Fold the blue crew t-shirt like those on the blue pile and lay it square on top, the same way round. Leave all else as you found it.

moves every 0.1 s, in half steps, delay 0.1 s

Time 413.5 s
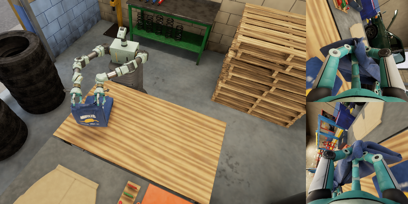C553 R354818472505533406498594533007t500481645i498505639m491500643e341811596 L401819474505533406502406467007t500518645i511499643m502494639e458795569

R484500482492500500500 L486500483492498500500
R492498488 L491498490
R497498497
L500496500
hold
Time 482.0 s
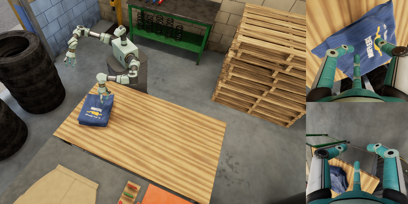C553 R294846628469589466561547564056t500464647i531518646m469518647e315802719 L400861524499596471494471404044t500556647i515491646m485491647e471799535

L518574536496500501500
L515568535496502501500
L511550528e494518495
L507528517498500501500
hold
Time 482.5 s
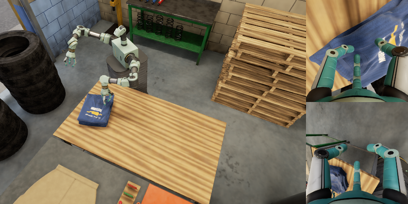C553 R294846628469589466561546564056t500464647i531518646m469518647e315802719 L402873529498595469494469405044t500556647i515491646m485491647e472804533

hold
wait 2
L503498501
L503502501
L503508501
L501510502
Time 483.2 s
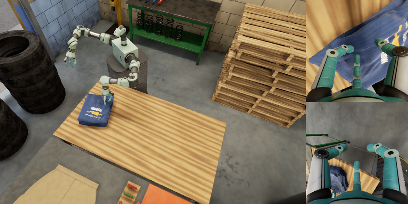C553 R294846628469589466561547564056t500464647i531518646m469518647e315802719 L403875529498595469494469405044t500556647i515491646m485491647e472804533

L501512502
L501510502
L503510501
L503510501
L503510501
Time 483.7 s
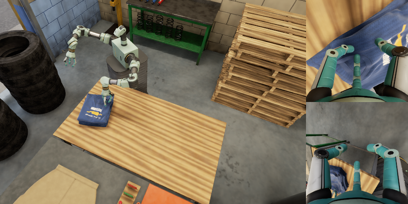C553 R294846628469589466561547564056t500464647i531518646m469518647e315802719 L403877529498595469494469405044t500556647i515491646m485491647e471806533

L503510501
L501510502
L501512502
L501510502
hold
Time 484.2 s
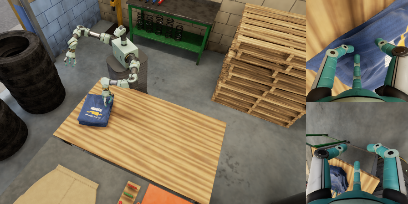C553 R294846628469589466561547564056t500464647i531518646m469518647e315802719 L403880529498595469494469405044t500556647i515492646m485491647e471807533

hold
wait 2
L501498504
L500498508
L500498513
L497498516
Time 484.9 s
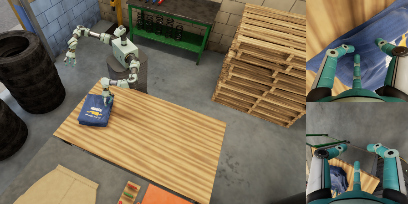C553 R294846628469589466561547564056t500464647i531518646m469518647e315802719 L402880530498595469494469405044t500556647i515493646m485492647e471807533

L497498518
L497498518
L502498499
hold
hold
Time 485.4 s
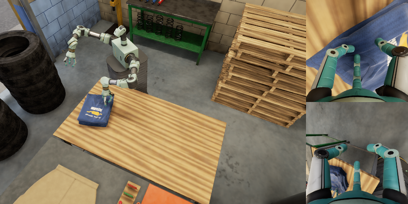C553 R294846628469589466561547564056t500464647i531518646m469518647e315802719 L402880531498595469494469405044t500556647i514492646m485492647e470807533

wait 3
L501498502
L500498506
L497498511
L497498516
L497498518
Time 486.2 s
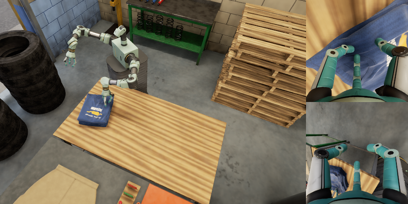C553 R294846628469589466561547564056t500464647i531518646m469518647e315802719 L402880532498595469494469405044t500556647i515493646m485491647e469807533

L497498518
L497498518
L497498518
L497498518
L497498518
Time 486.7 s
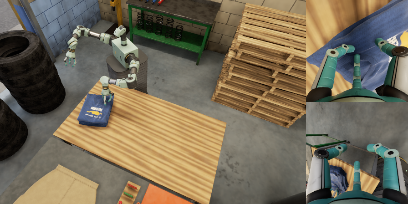C553 R294846628469589466561547564056t500464647i531518646m469518647e315802719 L401880535498595469494469405044t500556647i515493646m485491647e468807533

L497498516
L498498513
hold
hold
hold
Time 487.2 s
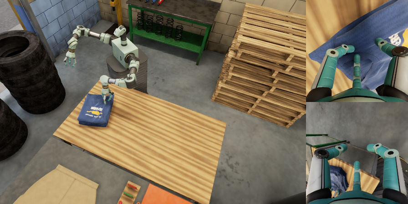C553 R294846628469589466561547564056t500464647i531518646m469518647e315802719 L400880537498595469494469405044t500556647i515492646m485491647e466807533

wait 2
L501500502
L501502502
hold
L501502504
L500502508
L500502513
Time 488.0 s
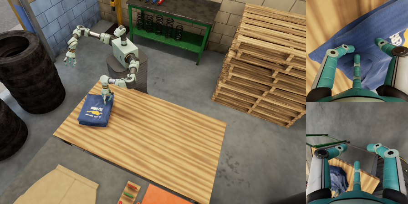C553 R294846628469589466561547564056t500464647i531518646m469518647e315802719 L400881537498595469494469405044t500556647i515493646m485492647e466807533

L498500515
L498500515
L498498515
L498500515
L499500517
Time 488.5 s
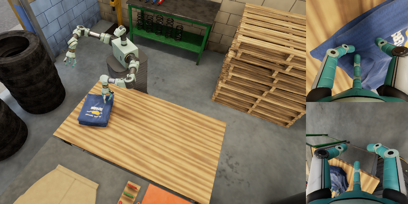C553 R294846628469589466561547564056t500464647i531518646m469518647e315802719 L400881540498595469494469405043t500556647i514493646m485492646e464807533

L499500517
L499500517
hold
hold
L502498506
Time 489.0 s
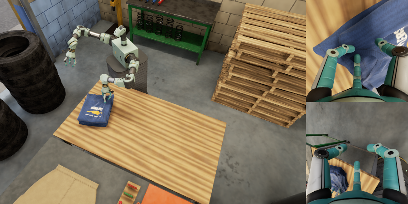C553 R294846628469589466561547564056t500464647i531518646m469518647e315802719 L399882542498595469494468405043t500556647i515493646m486492646e463807533

L501498504
hold
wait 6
L503488501
L503478501
L503468501
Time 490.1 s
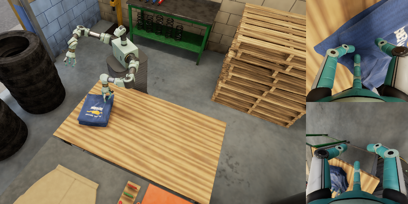C553 R294846628469589466561546564056t500464647i531518646m469518647e315802719 L399880543498595469494469405044t500556647i515492646m485492647e463806533

L501464502
L501462502
L501460497
L505456482
L506450465496500499500
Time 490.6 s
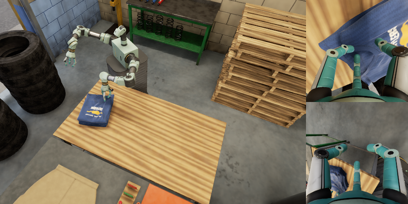C553 R294846628469589466561547564056t500464647i531518646m469518647e315802719 L399873542498595469494469405044t500556647i515492646m485491647e464803534

L508446451494500500500
L508444445492500500500
L509444443492500500500
L509446441492500500500
L509444441492500500500
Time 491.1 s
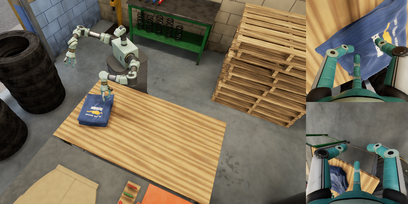C553 R294846628469589466561547564056t500464647i531518646m469518647e315802719 L401862530498593464494464407044t500556647i515492646m485491647e470799535

L509444441492500500500
L509444441492500500500
L510446445492500500500
L508460460
hold
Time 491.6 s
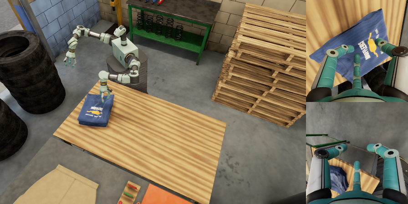C553 R294846628469589466561547564056t500464647i531518646m469518647e315802719 L402853520497592460494460408044t500556647i515492646m485491647e474796536

L502488493
hold
hold
hold
L485506500t500485500i515491501m485491501
L470514499502500499500t500493500i528484500m472484500
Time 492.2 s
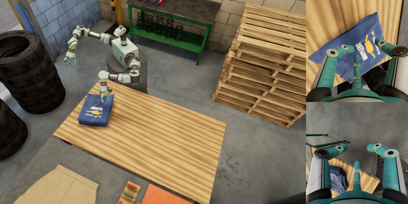C553 R294846628469589466561547564056t500464647i531518646m469518647e315802719 L402852518497591460494459409044t500556647i515491646m485491647e474795536

L457522497t500505500i532481500m468482500
L453524496t500519500i530483499m470483499
L453524496503500501500t500523500i526485499m474485499
L453524496503500501500t500522500i524486499m476486499
L453524496503500501500t500515500e446508500
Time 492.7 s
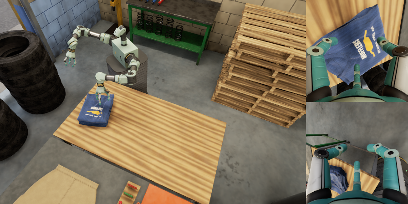C553 R294846628469589466561546564056t500464647i531518646m469518647e315802719 L393857517498592461494461408130t500573647i563463647m437464647e465797535

L453524496503500501500t500509499e444510501
L453524496t500505499e444510503
L450524495503500501500t500502499
L450524495
L453524496504500499500t500499500
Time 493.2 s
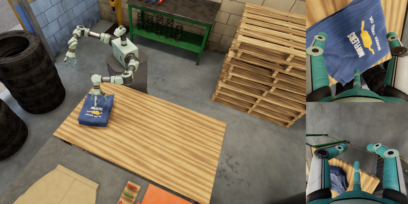C553 R294846628469589466561547564056t500464647i531518646m469518647e315802719 L384862516498593463494463407142t500582646i571459646m429459647e455798536

L468528497
L483530499
L494534500503500501500
L501532502
L503522501503502501500
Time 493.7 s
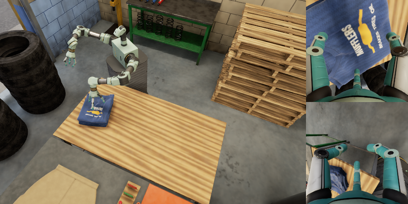C553 R294846628469589466561547564056t500464647i531518646m469518647e315802719 L379868515498594465494465407142t500582646i571459646m429459647e450802536

hold
L503502501
hold
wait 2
L501500502
L501504502
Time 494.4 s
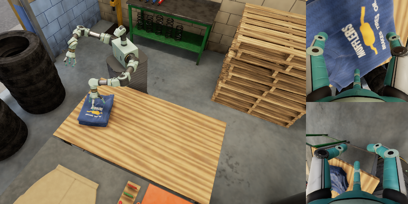C553 R294846628469589466561547564056t500464647i531518646m469518647e315802719 L379871515498594465494465406142t500582646i571459646m429459647e450803535

L500510500
L502512499
L502512499
L502512499500498500500
L502512499
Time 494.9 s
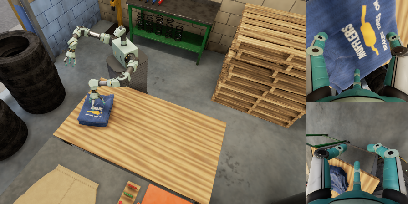C553 R294846628469589466561547564056t500464647i531518646m469518647e315802719 L379874515498594465494465406142t500582646i571459646m429459647e450805535

L500512500
L501512502
L501512502
L502512499
L502512499
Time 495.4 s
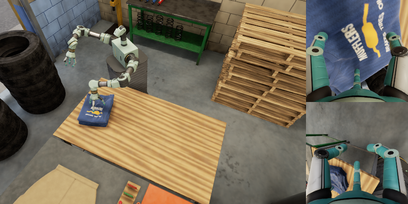C553 R294846628469589466561547564056t500464647i531518646m469518647e315802719 L379876515498594466494466406142t500582646i571459646m429459647e449807535

L502512499
hold
L503506501
L503502501
L503498501
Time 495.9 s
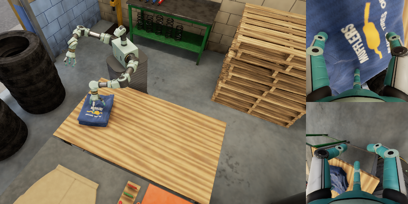C553 R294846628469589466561547564056t500464647i531518646m469518647e315802719 L379878515498594466494466406142t500582646i572459646m429459647e449808534

hold
Li499500500
Li499500501
Lm501500500
Li498500501
hold
L501500502499500498500
L500500500499500496500
L500502500
L501502502i499500500
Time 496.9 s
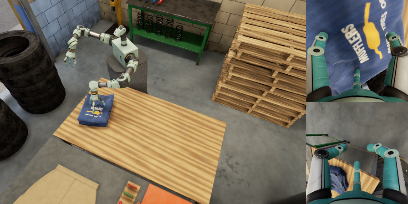C553 R294846628469589466561547564056t500464647i531518646m469518647e315802719 L378878515499594466494466406142t500582646i571459647m429459646e449807535

L500502506
L499502511
L498502513m502500501
L498502515
L499502517i500500499
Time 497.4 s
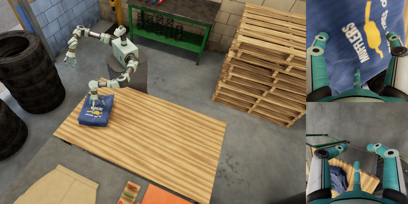C553 R294846628469589466561547564056t500464647i531518646m469518647e315802719 L378878516499594466494466406142t500582646i570459647m430462647e448807535

L499504517m500496499
L497502518m499495499
L497502518i501499500m499494499
L498502520i501498500m498493498
L498502520m498492498
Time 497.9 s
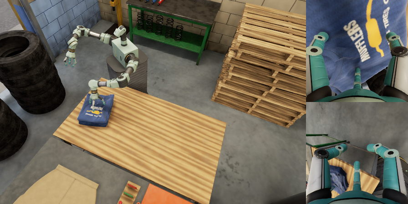C553 R294846628469589466561547564056t500464647i531518646m469518647e315802719 L377878518499594465495465406142t500582646i571460646m431463648e447807535

L498502520
L497502518m497491497
L498502515m497490497
hold
Lm498491497
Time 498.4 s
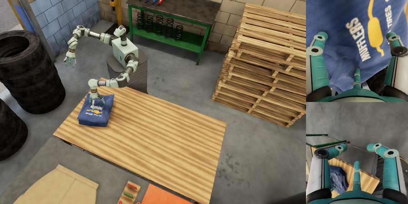C553 R294846628469589466561547564056t500464647i531518646m469518647e315802719 L377878521499594465495465406142t500582646i572459646m429458646e446807535

Li499499501
hold
hold
Lm499494498
Li499499500m499495499
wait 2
L501490504500502500500
L502482506i499499499
L502472506
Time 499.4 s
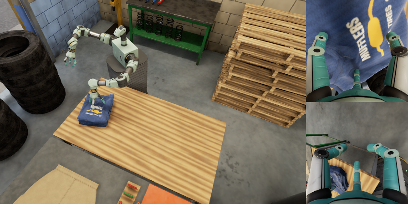C553 R294846628469589466561547564056t500464647i531518646m469518647e315802719 L377877521499594466495466406142t500582646i570459647m428456646e447806535

L501466504501502497500i500500499m500498499
L503462501500502500500
L504462501500502500500i501501500m501504501
L511458509m500505501
L520454519
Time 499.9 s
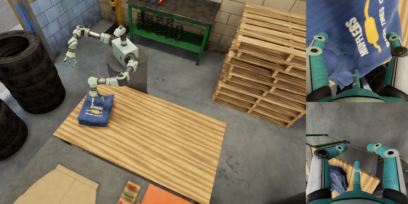C553 R294846628469589466561547564056t500464647i531518646m469518647e315802719 L377871521498594466493466406142t500582646i571459646m429457646e448803536

L527448525498500501500
L530446530496500501500
L530446530
L529446533496500499500
L528448531
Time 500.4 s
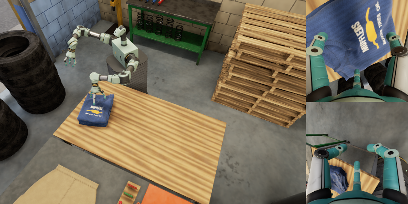C553 R294846628469589466561547564056t500464647i531518646m469518647e315802719 L383860527498593464493464407142t500582646i571459646m428459646e453797537

L528450529497500499500
L521462521
hold
hold
hold
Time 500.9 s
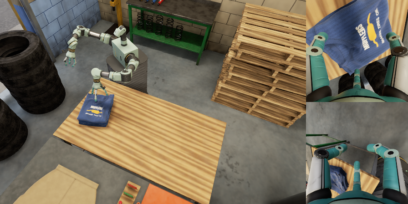C553 R294846628469589466561547564056t500464647i531518646m469518647e315802719 L386855530498593463493463407142t500582646i571459646m428459646e456793538

hold
Rt500496500i504502500m496502500 L523488512498500501500
Rt500488500i511506500m489507500 L544478522496500501500
Rt500480500i518510500m482510500 L563472529
Rt500476500i522512500m478513500 L570470531496500501500
Rt500475500i523513500m477513500 L570470531496500501500
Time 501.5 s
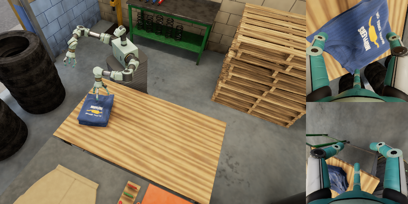C553 R294846628469589466561547564087t500448647i544526647m456525647e315802719 L392852533498592461493461408142t500582646i571459646m428459646e463791538

Rt500473499i523513499m477513499 L568470531496500499500
Rt500483499i515509499 L568470531496500499500
Rm492505499 L571470532496500499500
L571470532496498501500
L571468532496498501500
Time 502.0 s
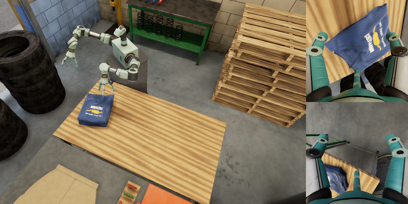C553 R294846628469589466561546564142t500419646i571541646m429541646e315802719 L405846539497591459493459409142t500582646i571459646m428459646e474789539

L570468531496498499500
L570468531496500499500e552488513
L570468531496500499500e553488515
L571470532496500499500
L571470532496500499500
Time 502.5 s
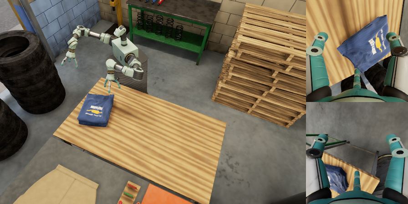C553 R294846628469589466561547564142t500418646i571541646m429541646e315802719 L419840545497590456494456411142t500582646i571459646m428459646e486787541

L569470533496500499500
L568470531496500501500
L566472530496500501500
L549478523
hold
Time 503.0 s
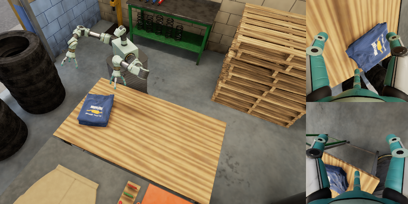C553 R294846628469589466561547564142t500418646i571541646m429541646e315802719 L432835551496588453494453412142t500582646i571459646m428459646e496788544

L513494507499498498500
hold
hold
hold
hold
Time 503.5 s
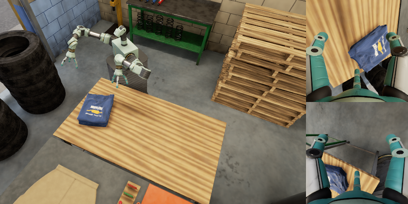C553 R294846628469589466561546564142t500418646i571541646m429541646e315802718 L435834552497588453495453412142t500582646i571459646m428459646e497788544

hold
R501496504
hold
R500496506
R501498504
R501498504
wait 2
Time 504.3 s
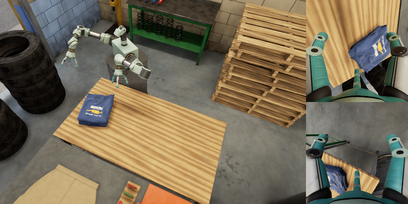C553 R294846629469589466561547564142t500418646i571541646m429541646e315802719 L435834552497588453495453412142t500582646i571459646m428459646e497788544

hold
hold
hold
hold
hold
